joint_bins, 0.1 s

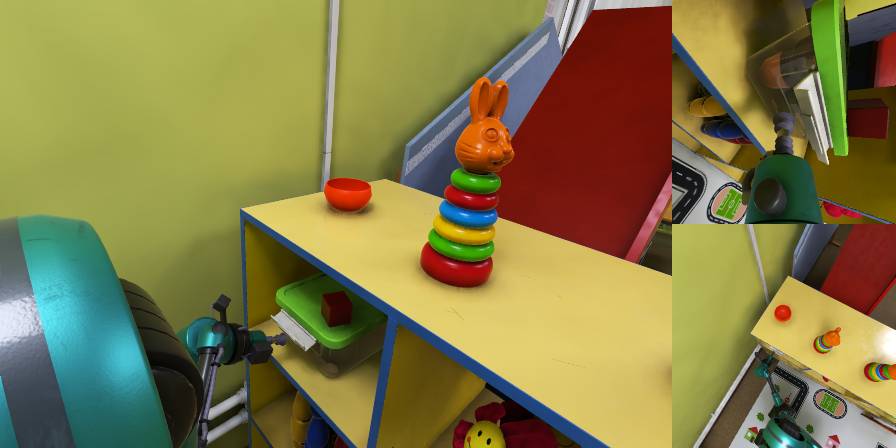R joints 34 -3 37 114 126 70 -32, 350 -505 669, -2 -91 -40, -12 -40 91, 40. Torso joints 301. Camera -106 -190 1166, 66 -63 -40, -67 -74 7

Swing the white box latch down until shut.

129 129 128 131 129 131 124 255 128
